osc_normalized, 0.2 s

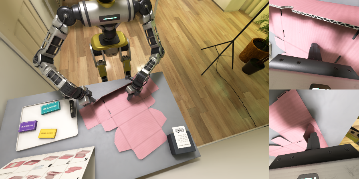R 425 -217 53, 0 38 -93, -100 -5 -2, 0. L 462 15 18, 17 -42 -89, -23 86 -45, 0. Base. Camera 799 -104 801, -44 20 -87, 31 95 6

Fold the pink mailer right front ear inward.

[0.096, 0.185, 0.010, -0.044, -0.048, -0.137, 1.00, 0.000, 0.000, 0.000, 0.000, 0.000, 0.000, 1.00, -0.001, -0.002, -0.002]
